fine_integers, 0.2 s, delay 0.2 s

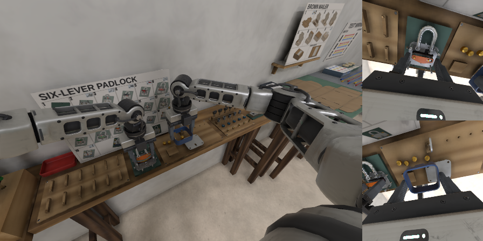R 481 -208 84, 0 0 -100, 6 -100 0, 80. L 471 -38 45, 0 0 -100, 6 -100 0, 61. Base. Camera 117 -36 487, 70 -32 -64, -42 -91 0
48150,-20798,8367,-31391,-911,71,7955,47134,-3792,4484,-31388,-952,25,6142,0,0,0

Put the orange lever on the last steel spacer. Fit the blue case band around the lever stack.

47990,-19146,8473,-31388,-899,59,7350,46430,-839,7432,-31388,-944,28,6142,-3,-2,-3
